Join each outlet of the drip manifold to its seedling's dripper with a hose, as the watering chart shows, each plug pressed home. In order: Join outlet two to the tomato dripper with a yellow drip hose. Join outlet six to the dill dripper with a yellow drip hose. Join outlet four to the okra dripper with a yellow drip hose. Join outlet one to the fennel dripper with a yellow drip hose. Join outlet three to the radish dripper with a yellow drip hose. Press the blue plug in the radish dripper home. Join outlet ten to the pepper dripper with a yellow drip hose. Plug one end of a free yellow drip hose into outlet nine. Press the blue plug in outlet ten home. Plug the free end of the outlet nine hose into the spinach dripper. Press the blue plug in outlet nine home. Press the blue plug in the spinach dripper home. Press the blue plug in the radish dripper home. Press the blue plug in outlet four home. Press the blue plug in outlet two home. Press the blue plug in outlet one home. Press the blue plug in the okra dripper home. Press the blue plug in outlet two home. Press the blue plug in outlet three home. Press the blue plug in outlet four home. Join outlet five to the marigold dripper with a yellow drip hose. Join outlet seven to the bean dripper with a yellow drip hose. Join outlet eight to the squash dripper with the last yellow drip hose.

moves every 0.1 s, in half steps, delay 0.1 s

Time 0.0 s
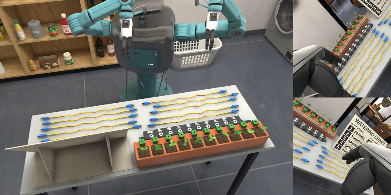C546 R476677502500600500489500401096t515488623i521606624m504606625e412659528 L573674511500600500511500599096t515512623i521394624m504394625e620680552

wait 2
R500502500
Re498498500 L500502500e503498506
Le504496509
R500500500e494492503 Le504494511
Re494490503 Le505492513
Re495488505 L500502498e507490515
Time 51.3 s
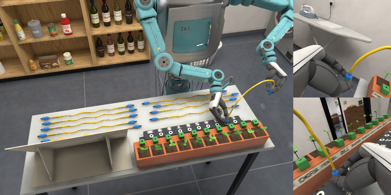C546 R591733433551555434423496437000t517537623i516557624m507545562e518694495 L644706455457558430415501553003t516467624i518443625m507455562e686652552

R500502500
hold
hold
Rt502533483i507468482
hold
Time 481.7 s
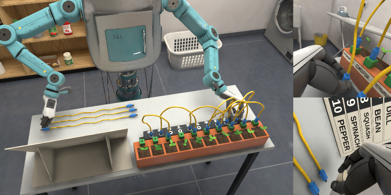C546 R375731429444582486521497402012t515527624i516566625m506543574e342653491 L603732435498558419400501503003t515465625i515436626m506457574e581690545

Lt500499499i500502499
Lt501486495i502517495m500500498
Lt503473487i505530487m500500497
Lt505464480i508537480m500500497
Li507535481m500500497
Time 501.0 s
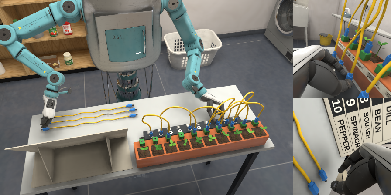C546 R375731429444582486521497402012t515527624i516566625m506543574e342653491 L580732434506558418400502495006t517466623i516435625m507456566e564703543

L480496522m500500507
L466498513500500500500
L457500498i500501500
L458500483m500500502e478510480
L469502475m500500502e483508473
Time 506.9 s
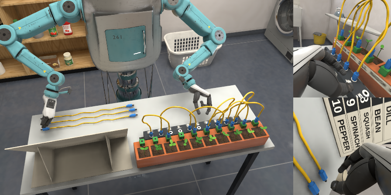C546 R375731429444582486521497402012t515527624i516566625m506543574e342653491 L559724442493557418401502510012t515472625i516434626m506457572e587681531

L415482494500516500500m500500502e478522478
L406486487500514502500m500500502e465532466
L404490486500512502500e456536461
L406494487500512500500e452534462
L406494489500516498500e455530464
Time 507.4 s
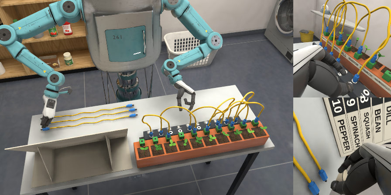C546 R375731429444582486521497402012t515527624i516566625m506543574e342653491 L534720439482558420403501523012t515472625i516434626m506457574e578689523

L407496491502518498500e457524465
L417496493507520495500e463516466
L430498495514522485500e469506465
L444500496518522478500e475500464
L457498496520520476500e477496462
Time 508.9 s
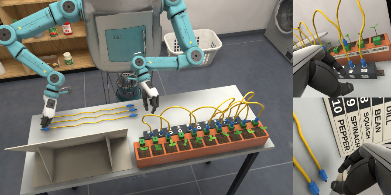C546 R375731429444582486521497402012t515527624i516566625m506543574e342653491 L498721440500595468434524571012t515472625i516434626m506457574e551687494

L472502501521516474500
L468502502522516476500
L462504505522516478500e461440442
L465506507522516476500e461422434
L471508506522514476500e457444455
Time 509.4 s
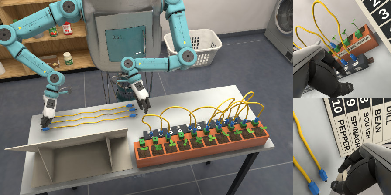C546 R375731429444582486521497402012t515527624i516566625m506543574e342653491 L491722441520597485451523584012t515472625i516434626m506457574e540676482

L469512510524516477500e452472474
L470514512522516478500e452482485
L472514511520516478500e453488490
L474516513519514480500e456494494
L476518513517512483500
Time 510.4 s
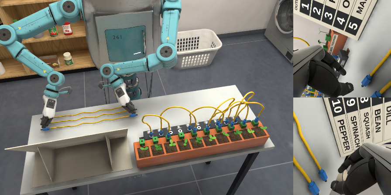C546 R375731429444582486521497402012t515527624i516566625m506543574e342653491 L479730448552585506478506597012t515472625i516434626m506457574e519673479

L489508504507506493500e481508508
L493506503505504495500
L493506503504504497500
L496504503502502498500
hold
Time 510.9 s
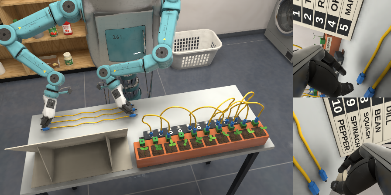C546 R375731429444582486521497402012t515527624i516566625m506543574e342653491 L477731449557582508482503598012t515472625i516434626m506457574e515674480

hold
R500514498 L502514498e500514508
R499530496 L502528498502500500500e499528516
R500536498 L502534500e498532521
R500532500 L500532500e498530521
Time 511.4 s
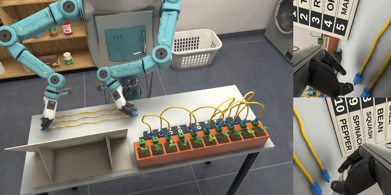C546 R374736428444582486521498402012t515527624i516566625m506543574e343655489 L477736449557582509482502598012t515472625i516434626m506457574e515679483

R502526502 L500528500e497524519
R502522502 L500522500e497520515
R500516500 L500516500e498514513
R500512500 L500512500e500512510
hold
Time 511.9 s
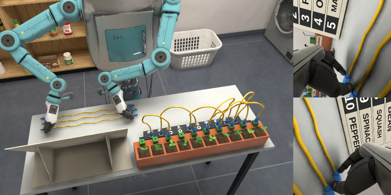C546 R375741429444582486521497402012t515527624i516566625m506543574e344658488 L477741449557582509482502598012t515472625i516434626m506457574e514684487

hold
R498504498t501502500i500497499 Lt501501500
Rt502506499i501493498m500500498
Rt502510498i501490497m500500497 Lt502501500
Rm500500497
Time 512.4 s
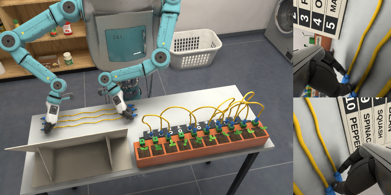C546 R375742429444582486521497402008t513530623i516562624m506543573e344658488 L477741449557582509482502598012t514472624i516434626m506457574e514684487

Rt502506499i500496499m500500497
Rt502499500i500502501m500500497 Lt503500500
Rt502501500i500499500m500500497 Lt502497500i500503500
Rt503513496i502488496 L500506502t501495500i500505500
R500504498t504526490i504476489m500501498 Li500506500e500510508
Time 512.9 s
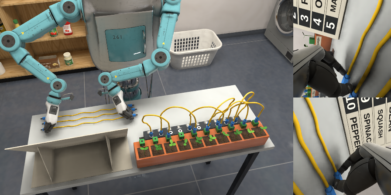C546 R375742428444582486521497402004t514532623i516559624m507543568e344658488 L477741449557582508482502598010t514471625i515436626m506457574e514684487

Rt505533485i506470484m500500497 L500506502t501494500i500507500
R500504500m500500497 Lt502495500i501508500
Rt506533484i505470483m500500497 Lt501495500i501509499
Rm500501498 Lt501499500i501509499
Rt508533484m500501498 Lt502486495i503519493m500500499
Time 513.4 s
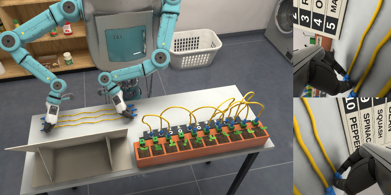C546 R375742428444582485521497402001t512534623i516557623m507544564e344659488 L477741449557582508482503598004t514466625i515439627m506457574e514685488

L501506504t504472487i506532484m500500497
Lt506461479i509541475e503510507
L501504504t506462480i509539476m500500497
Lm500500497
Lm500500497
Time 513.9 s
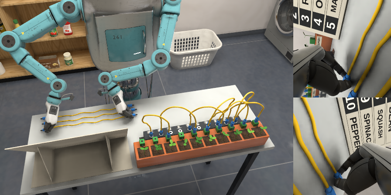C546 R375742428444582485521497402001t512535623i516557623m507545563e344659488 L477741449557582508482503598001t514465624i516442626m506456570e514686489

Lm500500497
hold
Lm500500497
Rt507525490i505477489
R500502500t502509497i501492497
R500500500t500499500i500501500 Lm500500497
Rt500499500i500501500
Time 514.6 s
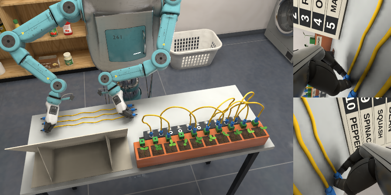C546 R375742428444582486521497402003t512533623i516558623m507545563e344659488 L477741449557582508482503598001t514464624i516442626m506456565e514686489

Ri500501500
hold
hold
hold
R498498498t500498499i500503500
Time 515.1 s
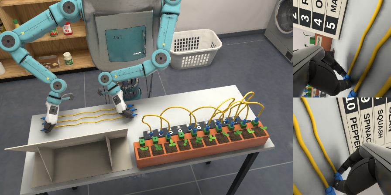C546 R375742428444582486521497402005t512532623i516560624m507545563e344659488 L477741449557582508482503598001t514464624i516442626m506456563e514686489

R498496498t500497499
R500494498i500503500
Rt502496501i500502501m500499504
R500498500i499502501m500498507
Rt502498502i499503501m500499509
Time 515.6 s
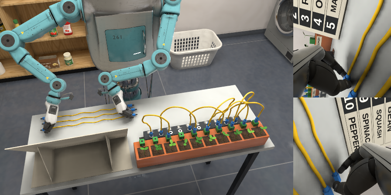C546 R374741428444582486521497402012t513527623i516564625m507543568e344658488 L477741449557582508482503598001t514464624i516442626m506456563e514686489

Rt502499501
Ri500502501
Rm499500502
Rm499500502
Rt501502500i500498500
R500502500t501505499i501494498
R500504500t500501501i500498500
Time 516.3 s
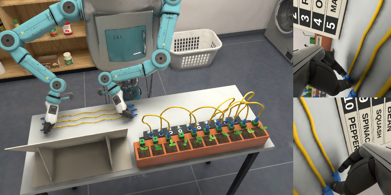C546 R374741428444582486521497402011t515528624i516565625m506543574e344658488 L477741449557582508482503598001t514464624i516442626m506456563e514686489

R500506500t500504499i500495499
R502506500t501510497i501489497m500500498
Rt500499500i499501500m500501500
R500502500
Rt501495502i499506502
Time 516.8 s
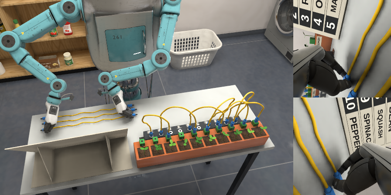C546 R375741428444582486521497402008t514531623i515563625m506544574e344659488 L477741449557582508482503598001t514464624i516442626m506456563e514686489

Rm500500501
Rt502496501i500501500
Rt502497501
Rt501502501i500495500
Rt501504500
Rt501505500i500495500
Rt502507500i501493500
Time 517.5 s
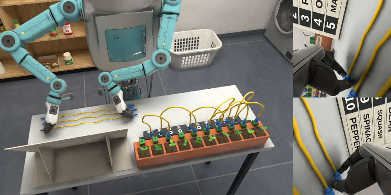C546 R375741428444582486521498402007t514531625i515561626m506544574e344658488 L477741449557582508482503598001t514464624i516442626m506456563e514686489

Ri501493500 L500504502
Rt502507497i501492497
Rt503522491i504478490m500500497
Rt505535482i507466480
Rt506538480i508464478m500500497
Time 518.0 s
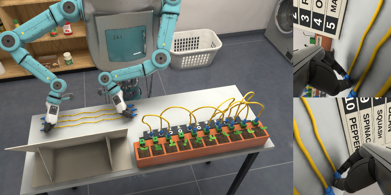C546 R375741428444582485521497402002t514534624i516558625m506544572e344658488 L477741449557582508482503598001t514464624i516442626m506456563e514686489

Rt506538480m500500497
Ri508464479m500500497
Rt506537481m500500497
Rm500500497
R500502500 L498502502
R500492500m500500497 L496494503t508463481i509539477m500499499
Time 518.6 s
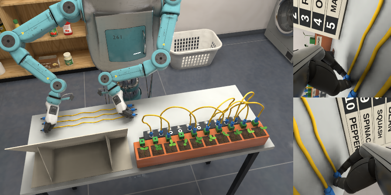C546 R375741428444582486521497402001t514535624i516558625m506544567e344658488 L477741449557582508482503598001t514465624i516442626m506456563e514686489

R500480502 L494482503e500500502
R502468502t506535483i507466481m500500497 L494468501t507465483i508537480e503494495
R507462503t505528488i505472487m500500497 L492462500500502502500t505472487i506530485m500499499e504446458
R519456503499502496500t504521492i504479491 L506460501496498503500t504479492i504523490m500499498e513420441
R535454504498506488500t504518494i503482493m500501497 L523462502491492508500t504480493i504522491m500500499e528430452
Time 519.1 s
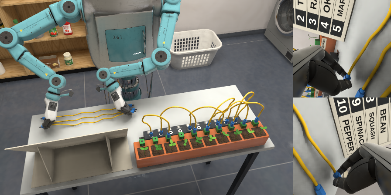C546 R378732429446583486520496402002t514535624i516558626m506544563e343655489 L477732450556583507482504598002t515465624i518441627m506454561e515677482

R552458506497508482500 L536468506488488514500t504476490i504527488e544446463
R567462508494510477500m500501499 L546470508483486517500t505472488i503530485m500501501e557450469
R573470509492512471500 L554474508479484520500t506469485i504533482e565460478
R573474509492514469500 L558478507480482522500t507465483i507536480e569468489
R573476511492516469500 L560482507480480522500t507462480i508539477e571478497
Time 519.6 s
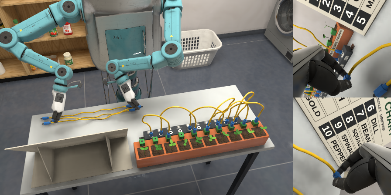C546 R394724430464592485509488401003t514534624i517558626m506546562e345656486 L488726451541591499469515594001t515465624i516442626m507455562e531665475

R574478513492514469500 L560486507478482522500e572484503
R574482513494514469500 L560488507478482522500e571490509
R575480510494514469500 L558486507478482522500t506469485i507532483e568492514
R577482508492514469500 L557488510478482522500t505475490i505526488m500499499e564490514
R577484508492514471500t505522491i503478490m500500501 L557492510478482522500t504482493i504520492e559482513
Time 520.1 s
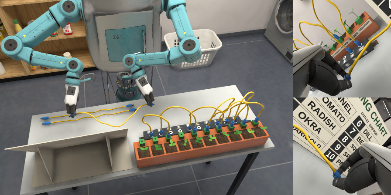C546 R416718433490598481491480402003t514534624i517558626m506546562e351663480 L503723452521597484449524583002t516465624i516442626m507455562e550662477

R577484508492514469500t505526489i503474488 L559492509478482522500e561482519
R577488508492514469500t505530487i506471486 L559490509480482522500t502481493m500500501
R577490508492514469500t505533484i507468483 L561490509480482522500
R579490508492514469500t505536482i507465480 L563492509477484521500
R578490506492514469500t506537480i508464478e557542481 L562490507477484521500
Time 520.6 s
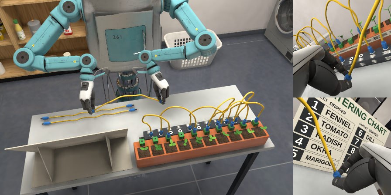C546 R438715434515595474472479406002t515535624i516558626m506546563e364676474 L519720454504594467431527568002t515465624i521442627m507454562e568660485

R576492504492514469500 L560490507478482522500
R574492502492514469500t505537481 L560492507478482522500t505481494i499521491
R572492505492514469500t504533484i507467482 L558494507478482522500e560514570
R572492505492514469500t505537481i508464479 L560494507478482522500e559522585
R574494506492514469500 L563494509478482522500t507481493i496522490e556522591
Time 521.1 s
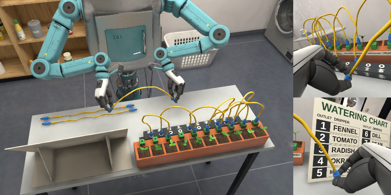C546 R461712435539584462452484414002t515535624i516558625m506546563e380687472 L536717455491584446415521548001t514464624i525443626m507454562e585662503

R576496506492512469500t504531486i506470484m500500499 L562492507475484521500e548514593
R580498503492512469500t503523490i504476489 L564494504475484521500e542508592
R584496503492514469500t502517494i503482493 L569496501478482522500t507480493i501520492e535500591
R588498502492514471500t503519493i503480492e585526508 L574498502478484522500i502519493
R591496499493512475500t503518494i502482493e587518508 L575498500479486518500t502480493
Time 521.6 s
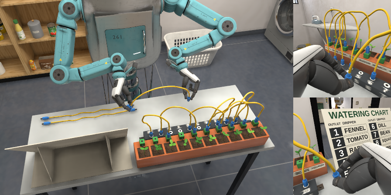C546 R482710435554569452440492421003t514534624i517558626m506546562e401696474 L552715455485570430406512532002t520466625i516442626m507454562e596662527

R591498497494510479500m500500501e585512510 L573500498483488515500
R588502492497508482500t504520493i500480491e581506511 L568500493488490512500t500481493e516478550
R585504484497504486500t505524491i501476489e575498508 L562502492492492510500e508494551
R576502480498502490500t506528488i503473486e568492505 L553506490493494507500t499481493i504520492e503502546
R565504480499502492500t506532486i506470485e560488505 L547506489495496505500t499479492i504522491e500504535
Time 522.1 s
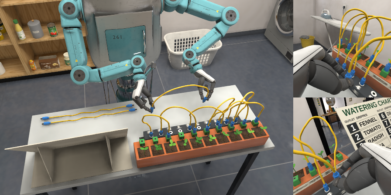C546 R507710431560558446434499425002t514534624i516558625m506545563e422696476 L571716452484560421403504523002t520465625i516442626m507454562e600659540

R556506481499502494500t507535483i507467482e550484497 L539504489496498503500t498481493i503520492e501502524
R546504483t507538480i508465479e542476486 L532502488i502521492e501500514
R536504485e532476484 L524502489498498500500e500500508
R526504487e524480487 L519502494e501500506
R515504491500500498500t507534483i507467482e515488493 L512502498
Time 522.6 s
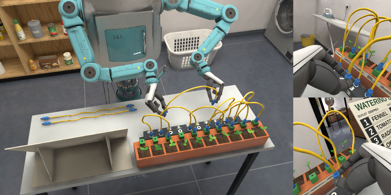C546 R517712427561557445433500426001t514535624i516558625m506545563e433691473 L578716450484558420402503521002t518465624i516441627m507454562e600659544

Rt505527488i505473487m500500499 L506500499
R500498500500500500500t505520493i504480492m500500498
Rt504518494i503482493m500500499
hold
Rt505518494m500500501 Lt500482493i504521491
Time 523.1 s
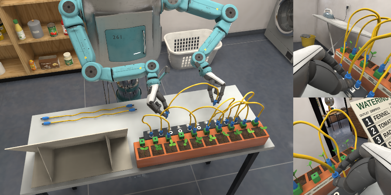C546 R518712426561556444433500426002t514534624i518558626m506545561e434690473 L579716449485558420402503521002t518465624i516441627m507454562e600659544

R500500500
hold
hold
hold
Lt506481493
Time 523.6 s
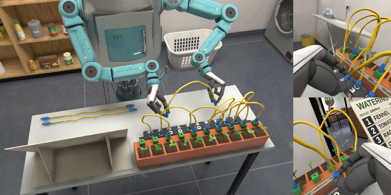C546 R518712426561556444433500426003t516534625i516558625m506545562e434690473 L579716449485558420402503521001t512465624i522443626m507454562e600659544

hold
Lt508481493
hold
R503500495
R510500490500500502500e508486490 Lt508480493i497520491
